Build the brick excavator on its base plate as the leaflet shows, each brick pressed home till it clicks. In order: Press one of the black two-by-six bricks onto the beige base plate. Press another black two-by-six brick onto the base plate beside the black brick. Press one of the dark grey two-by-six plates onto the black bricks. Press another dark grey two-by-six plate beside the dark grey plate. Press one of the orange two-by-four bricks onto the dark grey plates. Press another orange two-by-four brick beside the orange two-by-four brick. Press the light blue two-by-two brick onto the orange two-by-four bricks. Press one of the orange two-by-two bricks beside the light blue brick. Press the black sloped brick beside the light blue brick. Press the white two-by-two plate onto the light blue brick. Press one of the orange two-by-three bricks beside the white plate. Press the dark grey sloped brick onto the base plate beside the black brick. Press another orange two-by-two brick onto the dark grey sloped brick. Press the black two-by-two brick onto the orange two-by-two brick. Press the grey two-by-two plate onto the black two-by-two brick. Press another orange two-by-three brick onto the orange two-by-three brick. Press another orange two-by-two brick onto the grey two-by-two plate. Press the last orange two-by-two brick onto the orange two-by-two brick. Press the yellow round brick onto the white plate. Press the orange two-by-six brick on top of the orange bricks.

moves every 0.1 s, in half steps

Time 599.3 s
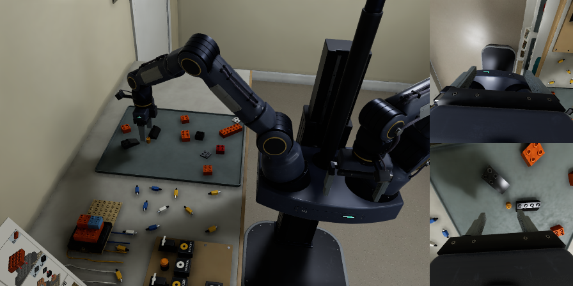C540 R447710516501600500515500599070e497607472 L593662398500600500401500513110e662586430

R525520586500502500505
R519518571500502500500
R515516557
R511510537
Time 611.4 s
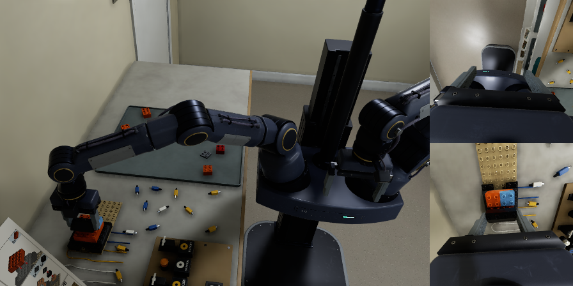C540 R420704402500600500599500489063e494628423 L593662398500600500401500513110e662586430

R504502501
R503504500
R501504498500502500500
R500506500
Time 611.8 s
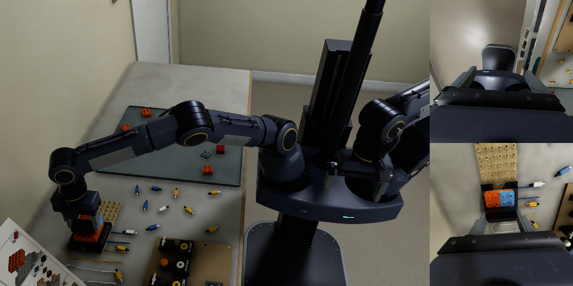C540 R420706402500600500599500489063e494629423 L593662398500600500401500513110e662586430

R502508501
R503510503
R503510503
R503508503
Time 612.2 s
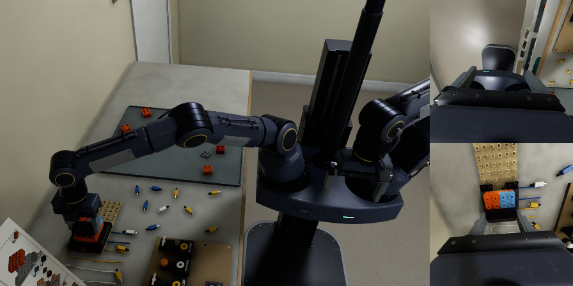C540 R420708402501600500599499488063e493630423 L593662398500600500401500513110e662586430

R503508503
R503508503
R503508503
hold
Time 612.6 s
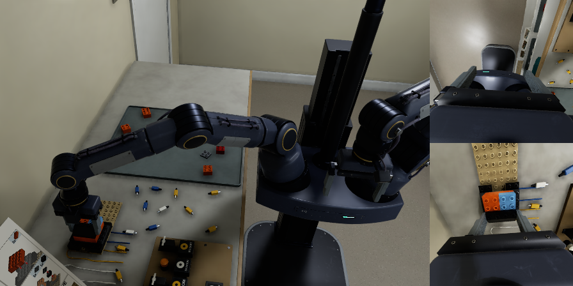C540 R420710402501600500599499488063e493630422 L593662398500600500401500513110e662586430

hold
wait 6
R502498504
hold
R500500503
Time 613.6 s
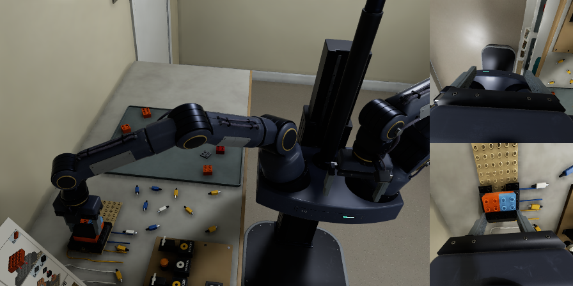C540 R420710403500600500599500488063e493630422 L593662398500600500401500513110e662586430

R500502503
hold
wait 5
R500504503
R500510503
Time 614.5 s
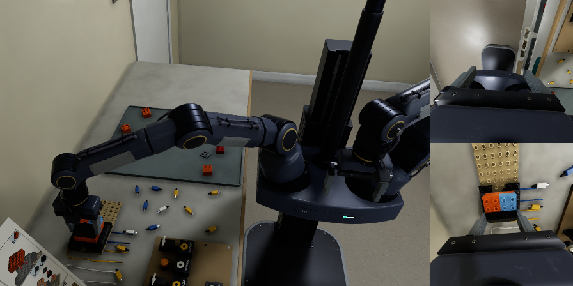C540 R420711403501600500599499488063e493630422 L593662398500600500401500513110e662586430

R503514503500500500500
R503520503
R503524503
R503526503
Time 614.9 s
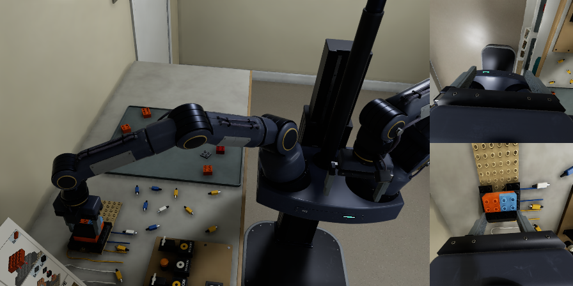C540 R420711403500600499599500488063e493631422 L593662398500600500401500513110e662586430

R503528503
R502524504
R502526504
R503528503
R503530503
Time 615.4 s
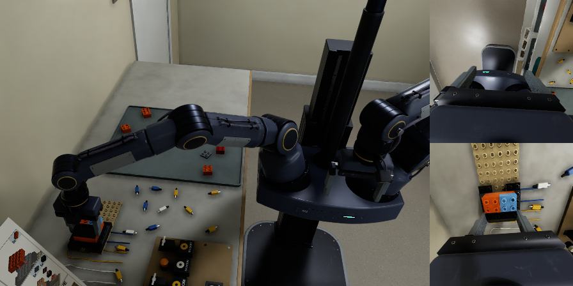C540 R420712403500600500599500488063e492631422 L594662398500600500401500513110e662586430

hold
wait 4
R503524503
R503516503
R503508503
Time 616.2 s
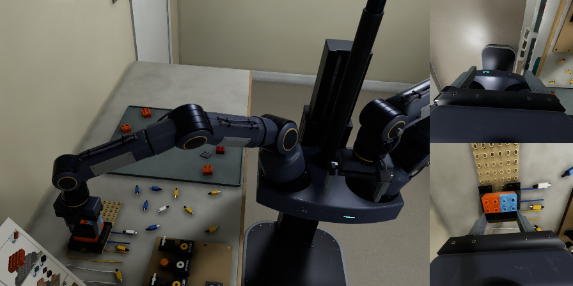C540 R420712403500600499599500488063e493631422 L593662398500600500401500513110e662586430

R503504503
R503502503
R503500503
R503498503
hold
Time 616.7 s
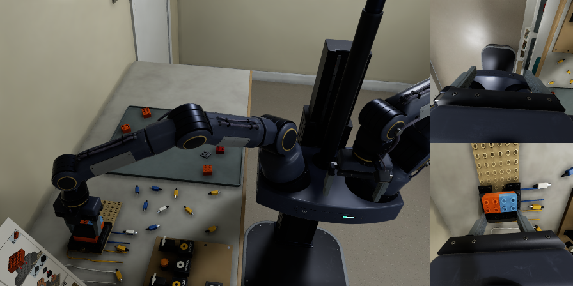C540 R420712403500600499599500488063e493631423 L593662398500600500401500513110e662586430

R503498503
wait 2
R503498503501500498514
R503498503501500498513
hold
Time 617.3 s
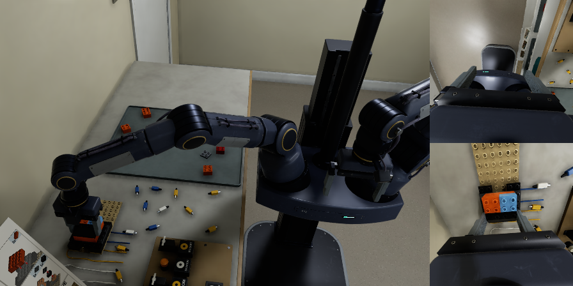C540 R420712403501600500599499489063e493631423 L593662398500600500401500513110e662586430

R503498503500500500500
R502498501
hold
hold
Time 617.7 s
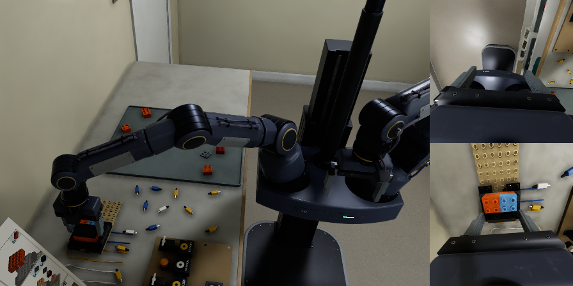C540 R420712403501600500599499489076e493631423 L593662398500600500401500513110e662586430

hold
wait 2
R502494501
R502488501
R502478501
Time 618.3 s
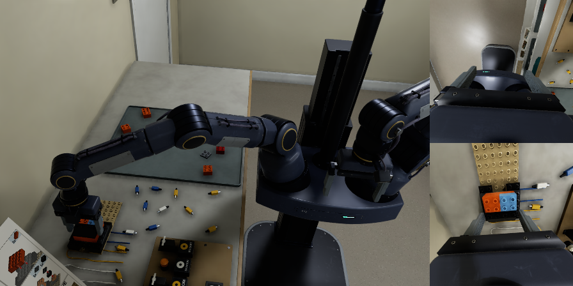C540 R420711403501600500599499488076e493631423 L593662398500600500401500513110e662586430

R503468503
R505460507
R508456512
R520466527
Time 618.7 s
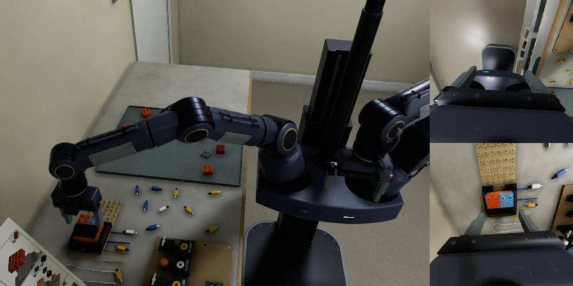C540 R421703404501600500599499488076e494627424 L593662398500600500401500513110e662586430

R531482541
R537494549
R538500552
R536502551
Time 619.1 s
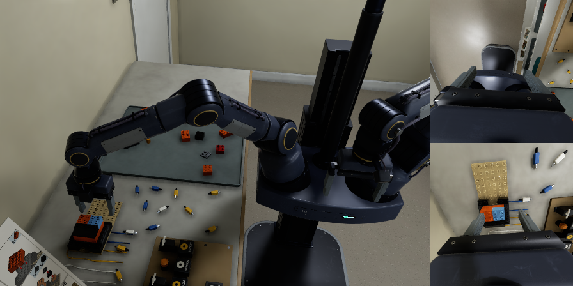C540 R428702414501600500599499489076e500617428 L593662398500600500401500513110e662586430

R538500552
R539500550
R537500549
R537500549
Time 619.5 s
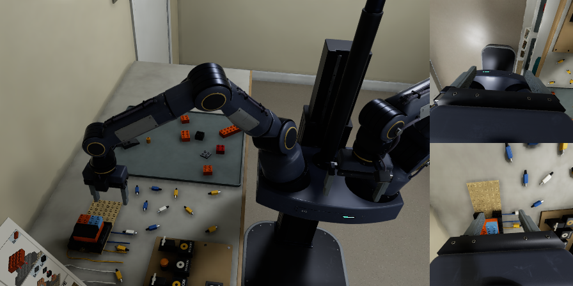C540 R436702425501600500599499489076e504609433 L593662398500600500401500513110e662586430

R537500549
R539500547
R539500547
R537500549500498500500
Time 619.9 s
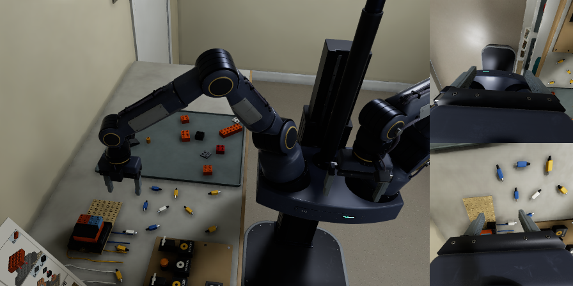C540 R443703435501600500599499489076e509602439 L593662398500600500401500513110e662586430

R537500549500494500500
R540500549500490500500
R538498545500484500500
R537500546500480500500
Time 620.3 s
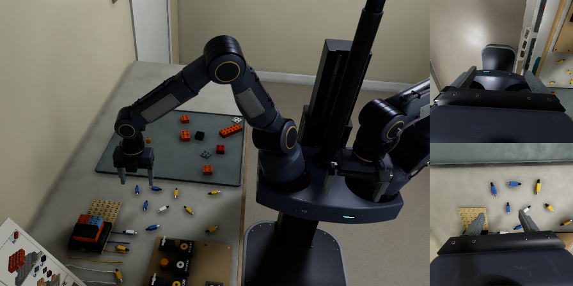C540 R451703444500600499600500498076e513597446 L593662398500600500401500513110e662586430

R536502548501476498503
R537502549501472498500
R536502548500470500495
R539502550500468500500
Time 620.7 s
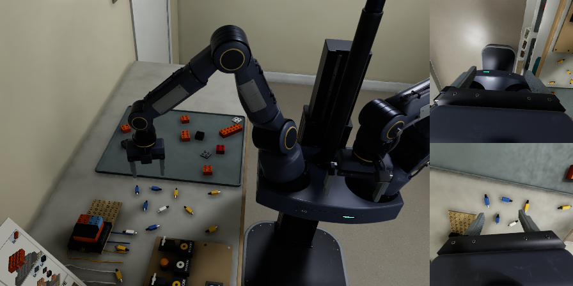C540 R459704454501600500598499519079e517594453 L593662398500600500401500513110e662586430

R537504549500468500492
R537502549500468500500
R536500551500466500496
R536498551500466500500
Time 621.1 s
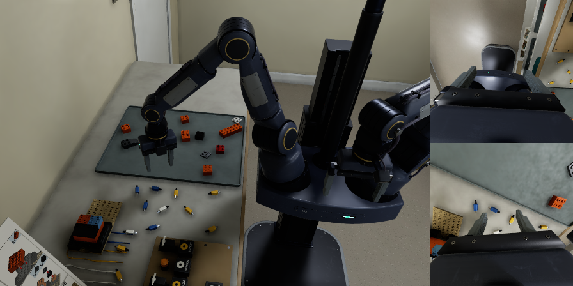C540 R466705465501600500591500542064e521591460 L593662398500600500401500513110e662586430

R537498549500466500497
R537500549500468500500
R537500549500468500497
R538500552501466498500
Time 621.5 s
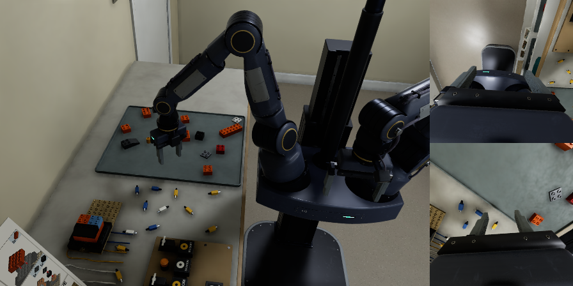C540 R474705475501600500577500563058e525589466 L593662398500600500401500513110e662586430

R537500549501466498497
R536502548500468500500
R536502548500468500497
R536502548500466500500
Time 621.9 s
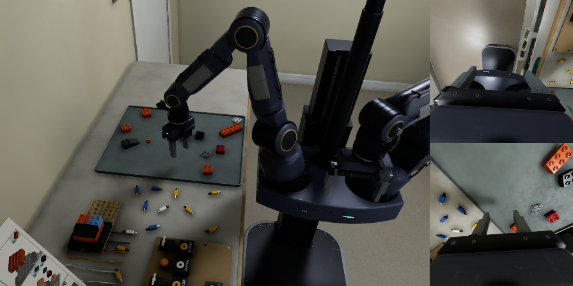C540 R481706485501600500560499580052e529588470 L593662398500600500401500513110e662586430

R537502549500466500497
R537504549500468500500
R536504551500466500497
R537502549500466500500
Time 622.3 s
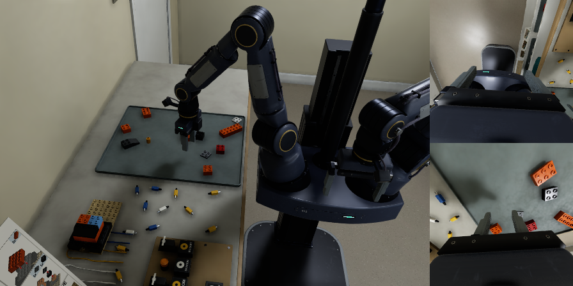C540 R488707496501600500538500593046e531587471 L593662398500600500401500513110e662586430

R539502550500466500497
R537502549500468500500
R537502549501466498497
R537502549503466500500
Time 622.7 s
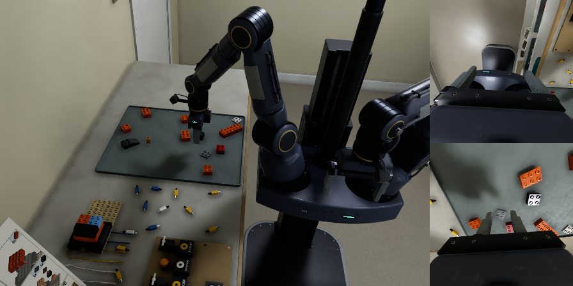C540 R496707506501600500514500599040e530587470 L593662398500600500401500513110e662586430

R537500546502466501497
R537498546500466500500
R537500549500466500500
R533502551500466500500
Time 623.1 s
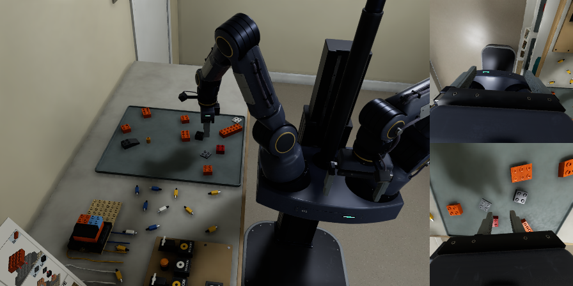C540 R504707515500600501491500600037e521591465 L593662398500600500401500513110e662586430

R533504551500464500496
R538504552500464500500
R539502550500466500500
R539500550501466498500
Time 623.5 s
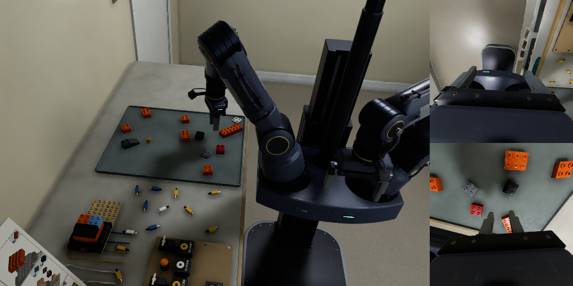C540 R511708526500600500466500594033e510597467 L593662398500600500401500513110e662586430

R539502550501466498500
R537504549500466500500
R536502548500466500500
R537502549500466500500
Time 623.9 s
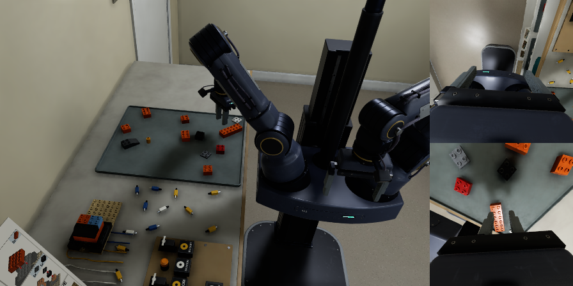C540 R519709536501600501444500583033e504602475 L593662398500600500401500513110e662586430

R539504550500466500500
R539506550502470501500
R539506547500474500500
R537508546500478500500
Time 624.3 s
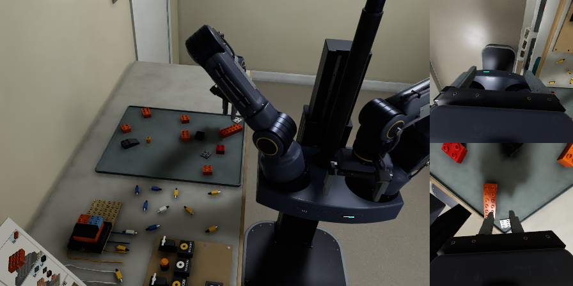C540 R527710547501600500428500569033e501607486 L593662398500600500401500513110e662586430

R534512544500482500500
R532514542502488501500
R532512537502492501500
R527510530
